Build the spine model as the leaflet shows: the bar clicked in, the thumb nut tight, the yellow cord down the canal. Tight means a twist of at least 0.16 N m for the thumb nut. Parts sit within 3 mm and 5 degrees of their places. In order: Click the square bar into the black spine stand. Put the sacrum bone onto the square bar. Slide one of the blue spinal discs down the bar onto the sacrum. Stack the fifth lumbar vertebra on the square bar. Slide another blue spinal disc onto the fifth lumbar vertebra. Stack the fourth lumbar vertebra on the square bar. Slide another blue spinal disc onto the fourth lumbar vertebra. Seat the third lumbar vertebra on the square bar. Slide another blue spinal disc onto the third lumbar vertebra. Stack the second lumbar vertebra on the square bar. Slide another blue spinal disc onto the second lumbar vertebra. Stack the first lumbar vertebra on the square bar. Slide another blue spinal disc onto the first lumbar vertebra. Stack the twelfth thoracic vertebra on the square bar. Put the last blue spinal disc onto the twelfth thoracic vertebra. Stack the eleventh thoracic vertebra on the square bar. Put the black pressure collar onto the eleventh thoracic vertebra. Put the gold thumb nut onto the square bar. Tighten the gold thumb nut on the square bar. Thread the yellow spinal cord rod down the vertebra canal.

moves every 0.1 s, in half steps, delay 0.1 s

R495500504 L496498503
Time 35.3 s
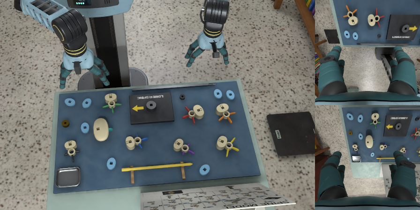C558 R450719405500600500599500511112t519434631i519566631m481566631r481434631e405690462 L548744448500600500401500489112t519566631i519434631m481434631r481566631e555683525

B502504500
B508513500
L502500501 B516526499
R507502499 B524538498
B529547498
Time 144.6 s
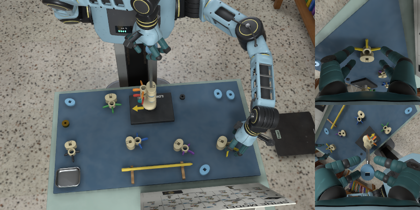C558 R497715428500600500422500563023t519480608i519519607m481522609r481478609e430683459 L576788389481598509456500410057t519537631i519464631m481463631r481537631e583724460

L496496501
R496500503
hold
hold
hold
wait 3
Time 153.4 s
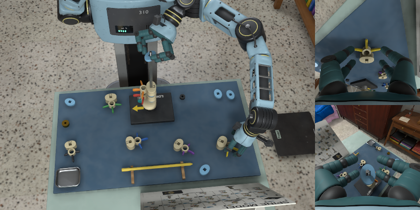C558 R496720427447553434422500562034t519475610i519525610m481525610r481475610e450679478 L575790389481598509456500410057t519537631i519464631m481463631r481537631e583725460

Rt500504499i500496499m500496499r500504499 L495546507
Rt500500499i500499499m500499499r500501499 L495536505
Rt500501499i500497498m500497498r500503498 L496520503
R498498502t500502498i500495497m500494497r500505497
R498496502500490500500r500506497
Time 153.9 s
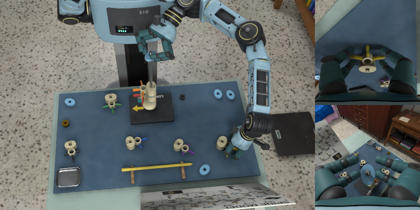C558 R496720427447554434422500562028t519477608i519522608m481524609r481477609e450679478 L575798390482598509457500410057t519537631i519464631m481463631r481537631e583728460

R500496502498478500500t500504498i500494498m500493496r500507497
R500498500498460500500t500503499e448486483
R502498500498446498500i500498499
R504500501498438498500i500499500e416488463
R504498501498436498500t500498502i500505503m500497501r500502501e412496452
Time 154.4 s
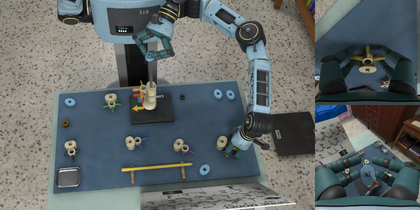C558 R496720426460553425412500547018t519481607i519516606m481523609r481478608e443677476 L575799390481598509457500410057t519537631i519464631m481463631r481537631e583728460

R506498501498434498500t500498502
R506498501498436498500i500504503m500496501
R504498501498444498500m500495499r500504499
R502502502500456498500
R502512502500472498500m500495498r500505498
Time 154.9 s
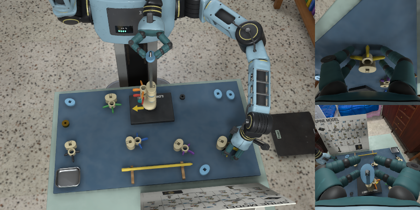C558 R499719425500552415400502501024t519480609i519520609m481522611r481477610e425676469 L575799390482598509457500410057t519537631i519464631m481463631r481537631e583728460

R501526504m500494497
R499544504r500506498
R499560504
R499584504m500493496r500507497
R501604504
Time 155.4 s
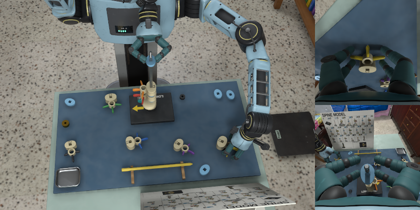C558 R500727426508552415400503492024t519480609i519520609m481522611r481478610e421678466 L575799390482598509457500410057t519537631i519464631m481463631r481537631e583728460

R501620506m500492496
R501624506r500507496
R501618508m500491495r500507496e559522482
R503606508r500507496
R503582508m500490494
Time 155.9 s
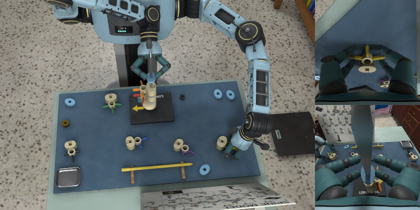C558 R500751426508552415400503492024t519480609i519520609m481523611r481479610e431681461 L575799390482598509457500410057t519537631i519464631m481463631r481537631e583728460

R503560508r500507496
R501534506m500489494
Rm500488493r500507495
hold
Rm500487492r500507495
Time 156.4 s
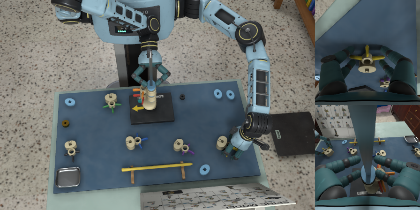C558 R500760426508552415400502492024t519480609i519520609m481523611r481479610e437684459 L575799390482598509457500410057t519537631i519464631m481463631r481537631e584728460

hold
Rm500486492
Rm500486491
Rr500508495
Rm500485491 L499498504
Rm500485491
Rm500485490 L501498504
Rm500484490
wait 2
Rt500495501i500506501m500488491r500503496 Lt500494500i500506500m500506500r500494500
Rt500492503i500508503m500491495r500500499 Lt500488500i500512500m500512500r500488500
R503498506t500493503m500492496r500499500 Lt500488500i500512500m500512500r500488500
